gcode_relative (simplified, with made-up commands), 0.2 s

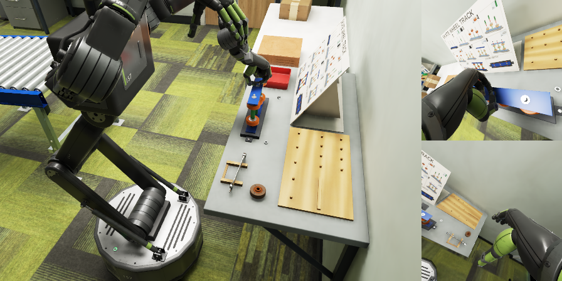R 405 -135 1282, 0 0 -100, 100 0 0, 96, tips 15 -12 123, 21 106 124, 4 106 125, -13 107 122, -28 104 102. L 458 210 945, 0 0 -100, -80 -60 0, 1, tips 17 -35 106, 19 -58 107, 7 -43 65, -9 -40 58, -21 -40 53. Base. Camera 594 -817 1599, -22 71 -67, 96 27 -3

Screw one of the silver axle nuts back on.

T1 G91 G1 X0.1 Y0.8 Z0.0
T2 G91 G1 X1.7 Y0.1 Z-0.9 A-0.2 B0.2 C-24.9 S0.0
T2 M100 (index) -0.1 1.1 0.1
T2 M100 (middle) 0.0 -1.0 -1.8
T2 M100 (ring) -0.9 -0.9 -1.4
T2 M100 (little) -0.5 -1.0 -1.9
